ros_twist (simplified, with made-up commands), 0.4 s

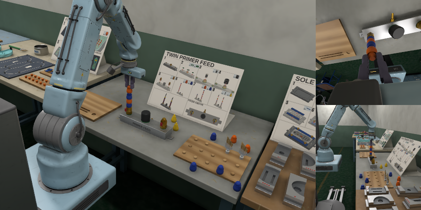R 503 101 183, 0 0 -100, -1 -100 0, 17. Base. Camera -341 -562 662, 76 45 -47, 54 -84 7

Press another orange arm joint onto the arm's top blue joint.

twist: {linear: {x: 0.000, y: 0.000, z: -0.006}, angular: {x: 0.00, y: 0.00, z: 0.00}}
gripper: {position: 0.008}
cmd_vel: {linear: {x: 0.000, y: 0.000}, angular: {z: 0.000}}
